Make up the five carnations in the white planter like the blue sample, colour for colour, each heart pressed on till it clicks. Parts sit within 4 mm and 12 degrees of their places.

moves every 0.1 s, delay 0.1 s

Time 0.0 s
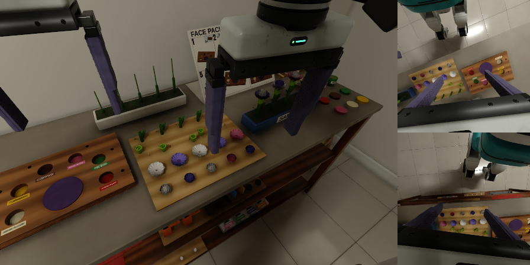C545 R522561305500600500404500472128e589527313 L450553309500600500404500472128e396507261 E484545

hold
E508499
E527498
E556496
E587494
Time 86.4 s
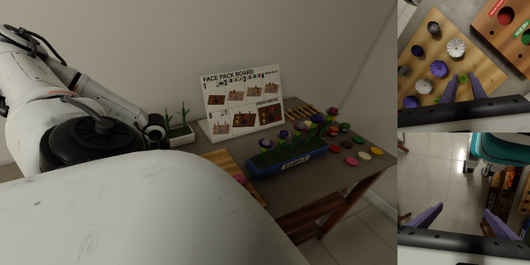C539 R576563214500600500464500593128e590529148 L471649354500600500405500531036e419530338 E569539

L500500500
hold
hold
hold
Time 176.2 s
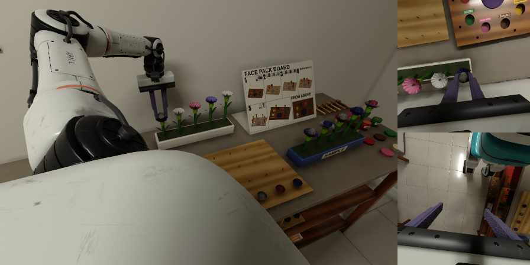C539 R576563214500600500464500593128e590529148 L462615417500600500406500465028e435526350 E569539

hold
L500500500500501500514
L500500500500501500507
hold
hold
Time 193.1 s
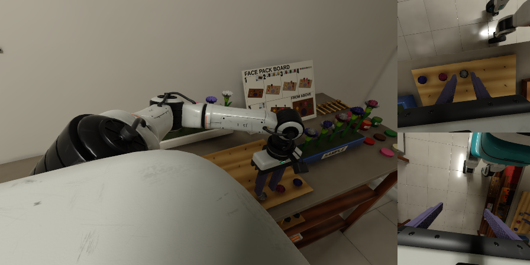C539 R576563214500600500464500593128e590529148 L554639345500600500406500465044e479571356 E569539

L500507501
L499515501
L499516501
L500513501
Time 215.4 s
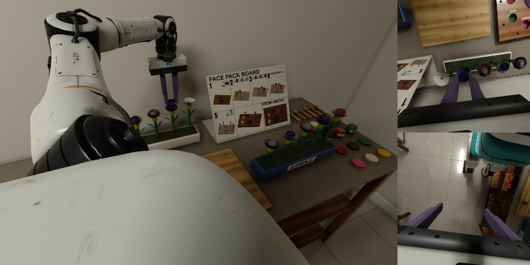C539 R576563214500600500464500593128e590529148 L473601420500600500406500465027e440528353 E569539

L498503500
L500505500
L500506501
L500506501
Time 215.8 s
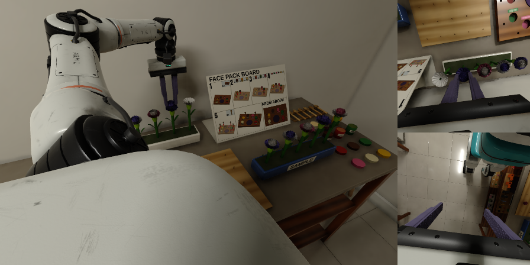C539 R576563214500600500464500593128e590529148 L472603420500600500406500465027e440528353 E569539

L500504500
hold
hold
hold
L500499500500500500514
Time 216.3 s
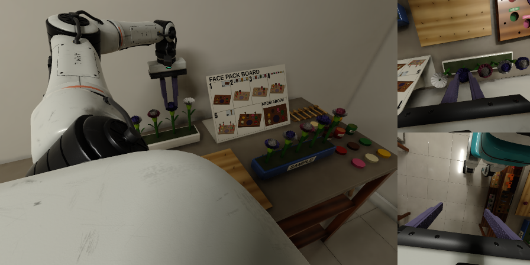C539 R576563214500600500464500593128e590529148 L472604420500600500406500465027e440528353 E569539

L500499500500500500508
L500500500
hold
hold
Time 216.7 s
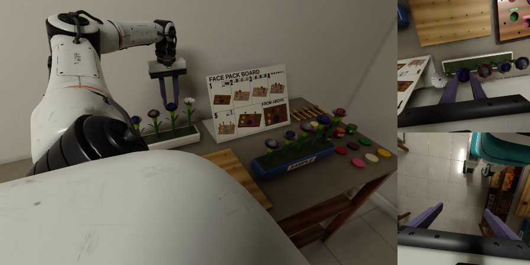C539 R576563214500600500464500593128e590529148 L472604420500600500406500465035e440528353 E569539

hold
L500497500
L500492500
L500490500
L500492500
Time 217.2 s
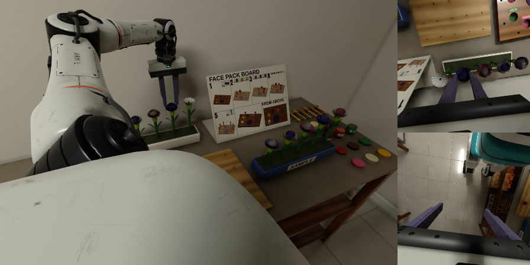C539 R576563214500600500464500593128e590529148 L472602420500600500406500465035e440527352 E569539

L500496500
hold
hold
L500500500500500500475
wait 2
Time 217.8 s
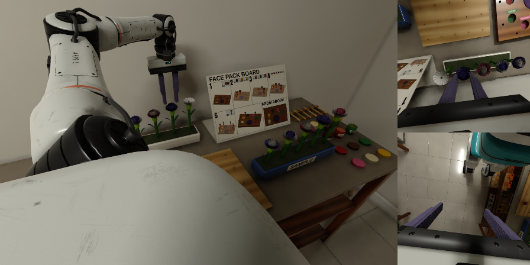C539 R576563214500600500464500593128e590529148 L472600420500600500406500465035e440527352 E569539

hold
hold
hold
hold
L499502500
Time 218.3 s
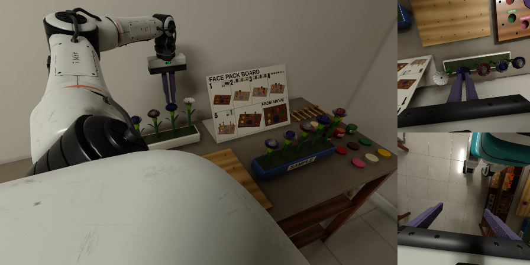C539 R576563214500600500464500593128e590529148 L472600420500600500406500465010e440527352 E569539

L499505500
L500505500
L501505500
L501505500
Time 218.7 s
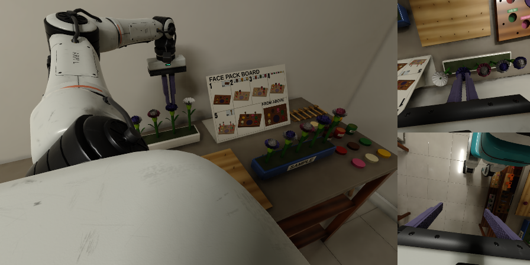C539 R576563214500600500464500593128e590529148 L472602420500600500406500465010e440527352 E569539

L500505500
hold
hold
L500494499
L502484496
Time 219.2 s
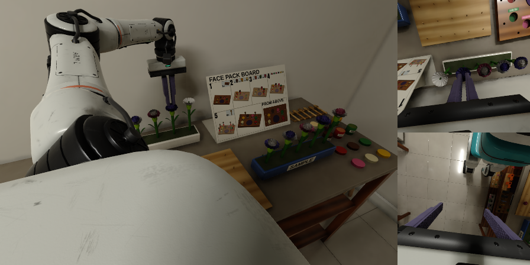C539 R576563214500600500464500593128e590529148 L472602420500600500406500465011e439527353 E569539

L511482483
L521489468500500500533
L526503462
L528514462
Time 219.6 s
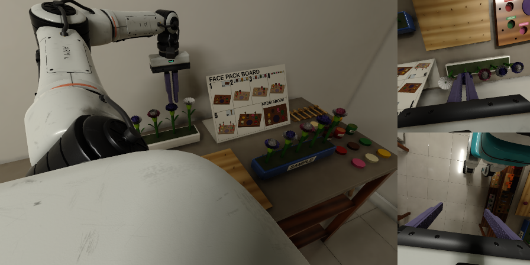C539 R576563214500600500464500593128e590529148 L477596412500600500406500465010e436522350 E569539

L528518461
L528517459
L527517460e498501499
L527519462
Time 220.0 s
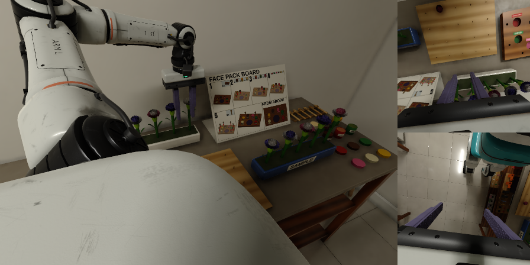C539 R576563214500600500464500593128e590529148 L491604392500600501406500465043e434519347 E569539

L527521462499499499500
L526521461
L527520460
L528519461
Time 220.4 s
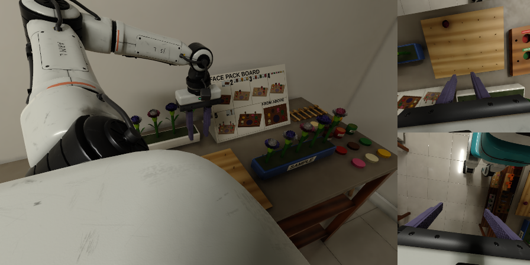C539 R576563214500600500464500593128e590529148 L501612377500600500407500464043e436521349 E569539

L528518461
L528518461
L527519461
L527520460
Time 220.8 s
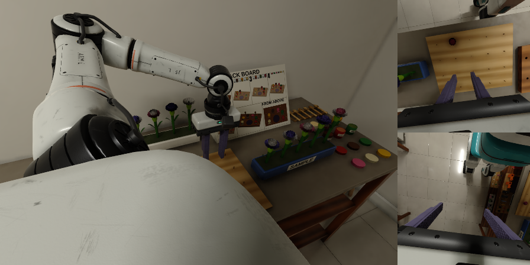C539 R576563214500600500464500593128e590529148 L514620360500600500407500464043e442530354 E569539

L527519460
L527518463
L521522471
L515525480
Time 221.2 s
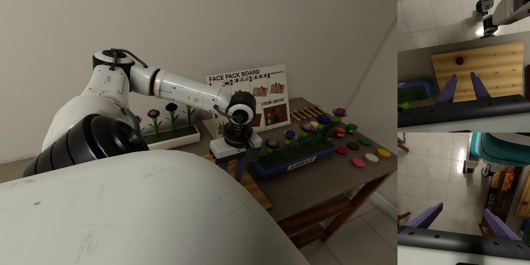C539 R576563214500600500464500593128e590529148 L527630341500600500407500464043e456552359 E569539

L508522490
L502516497
L500509500
hold
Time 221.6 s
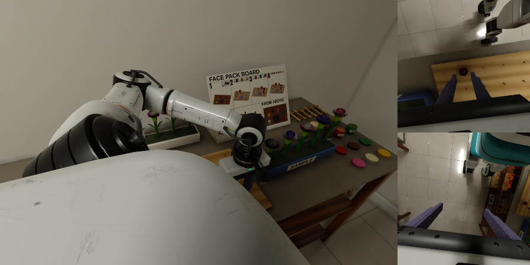C539 R576563214500600500464500593128e590529148 L530639337500600500407500464043e459558359 E569539

hold
hold
L500507498
L501515496e503504500
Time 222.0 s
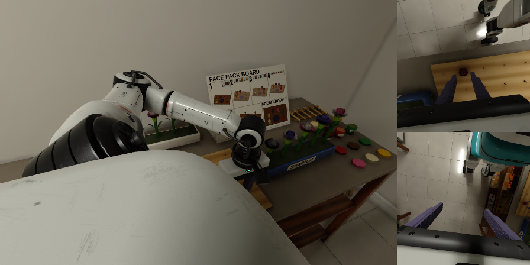C539 R576563214500600500464500593128e590529148 L530639337500600500407500464043e459558359 E569539

L502516497
L502513499
L500511499
L500508500
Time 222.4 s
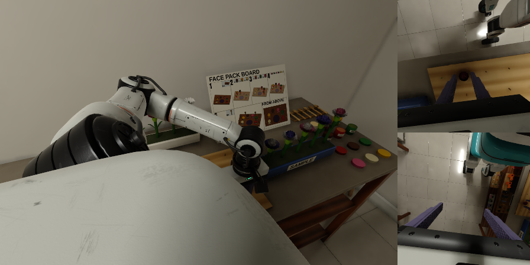C539 R576563214500600500464500593128e590529148 L530647336500600500407500464043e461561358 E569539

L500504500
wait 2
L500500500500500500460
L500500500500500500460
L500500499500500500460
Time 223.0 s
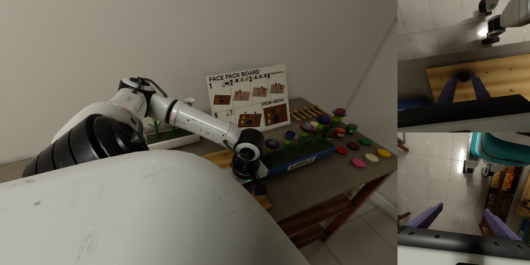C539 R576563214500600500464500593128e590529148 L530648336500600500407500464043e461562358 E569539

L500500499500500500463
hold
hold
L500500500
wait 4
L500491500
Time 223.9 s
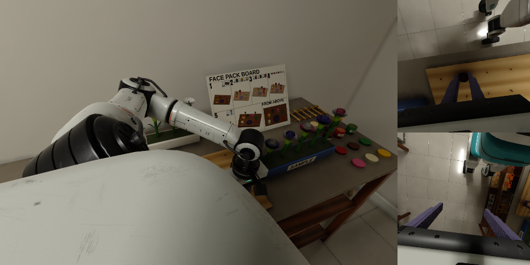C539 R576563214500600500464500593128e590529148 L530648336500600500407500464028e461562358 E569539

L499482502
L496476510
L492474520
L486474529
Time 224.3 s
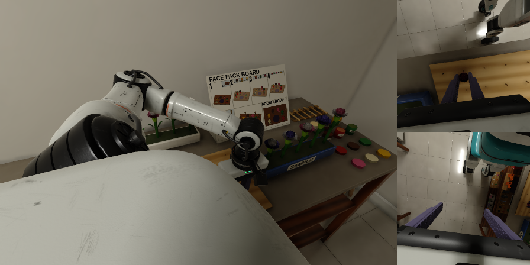C539 R576563214500600500464500593128e590529148 L528638340500600500407500464028e457554359 E569539

L483474536
L482475540
L482476540
L482477540
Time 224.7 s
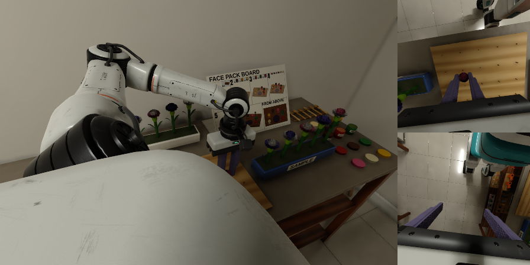C539 R576563214500600500464500593128e590529148 L522628355501600500407500465028e450543358 E569539

L482477540
L482475541
L482474542
L482475541
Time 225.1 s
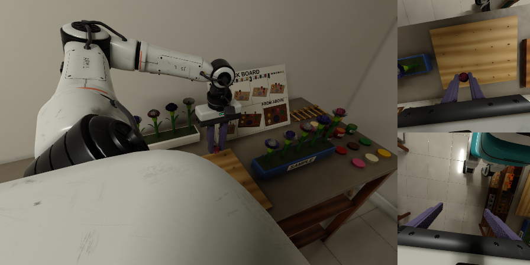C539 R576563214500600500464500593128e590529148 L514617373501600499407500465028e444532355 E569539

L482476540
L481475540
L481475540
L481476540
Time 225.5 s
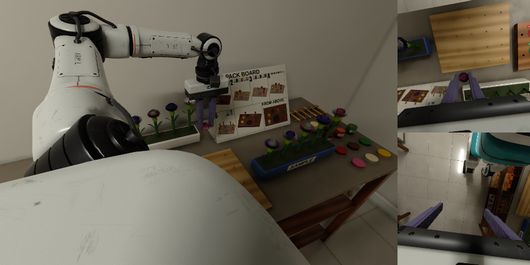C539 R576563214500600500464500593128e590529148 L505606391501600499406500465028e441528353 E569539

L482476540
L482477541501501501500
L481479542
L482483540502500501500
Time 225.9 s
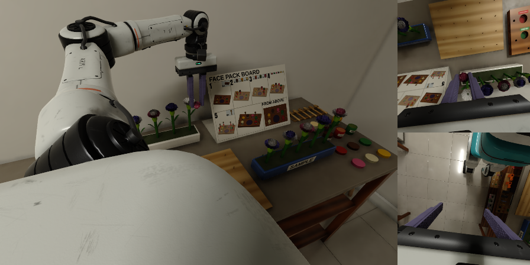C539 R576563214500600500464500593128e590529148 L496594412501600499406501466028e446534356 E569539

L482486539
L485496531501500501500e532529510
L491510519
L495514512
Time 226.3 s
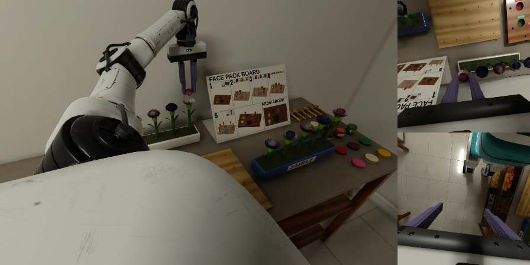C539 R576563213500600500464500593128e590529148 L490592424501600499406501466028e457546360 E569539

L499514506
L501509502
L501504500
hold
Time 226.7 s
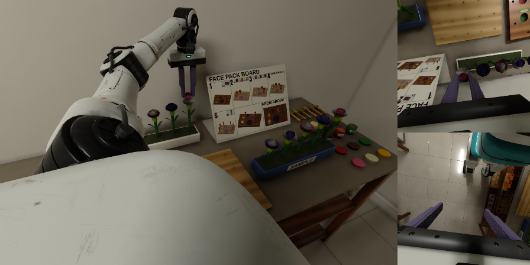C539 R576563213500600500464500593128e590529148 L490597426500600500406500466028e458547360 E569539

hold
L501501501
L501503501
L501506500
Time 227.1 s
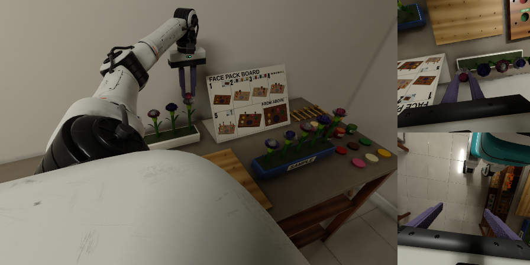C539 R576563214500600500464500593128e590529148 L490597426500600500406500466028e458547360 E569539

L501507499
L501507499
L500506500
L500504500
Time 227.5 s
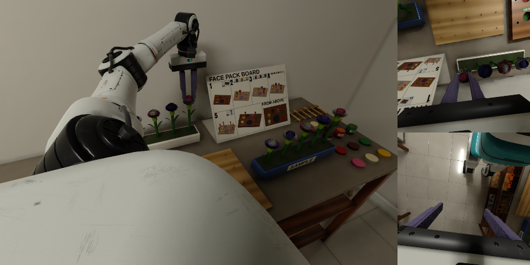C539 R576563214500600500464500593128e590529148 L490600426500600500406500465028e456547360 E569539

hold
hold
hold
L500499500499500500514
L500499500499500500507
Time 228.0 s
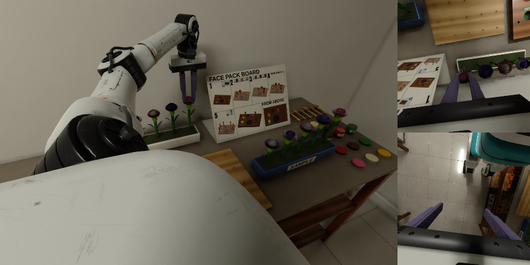C539 R576563214500600500464500593128e590529148 L490601426500600500406500465028e457547360 E569539

hold
hold
hold
hold
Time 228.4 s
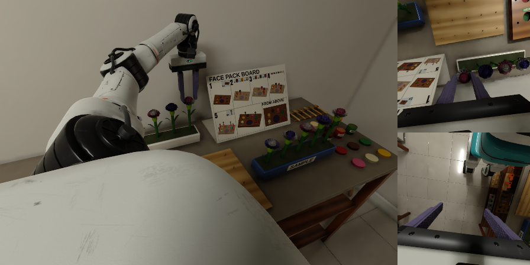C539 R576563214500600500464500593128e590529148 L490600426500600500406500466035e457547360 E569539

L500497500
L500492499
L499490499
L499492500
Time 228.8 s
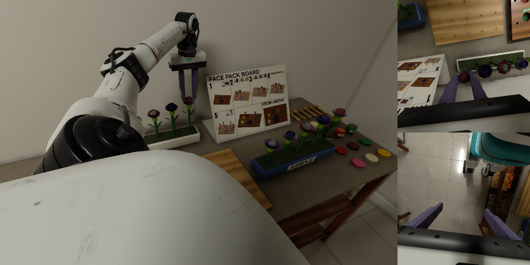C539 R576563214500600500464500593128e590529148 L490598425500600500406500465035e458547360 E569539

L500496500
hold
hold
L500500500500500500476
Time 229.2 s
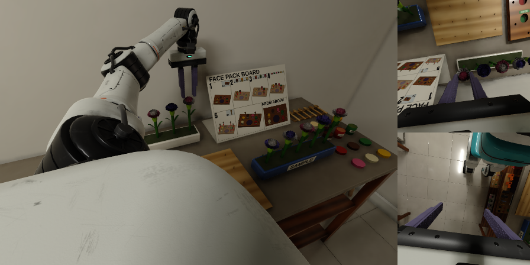C539 R576563214500600500464500593128e590529148 L490597425500600500406500465035e458547360 E569539

hold
hold
hold
hold
hold
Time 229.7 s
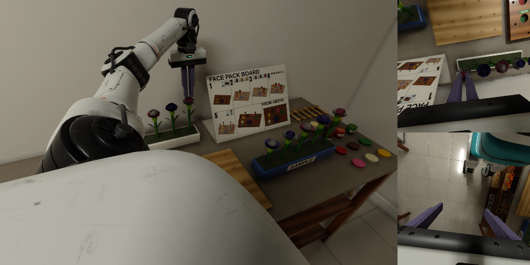C539 R576563214500600500464500593128e590529148 L490597425500600500406500465011e458547360 E569539

hold
L500502500
L500505501
L500506501
L500506500
L500505500
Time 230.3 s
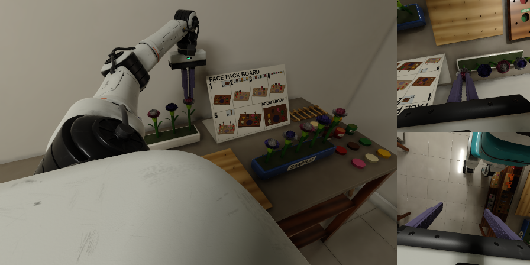C539 R576563214500600500464500593128e590529148 L490598426500600499406500465011e458547360 E569539

L500505500
L500505500500500500500
hold
hold
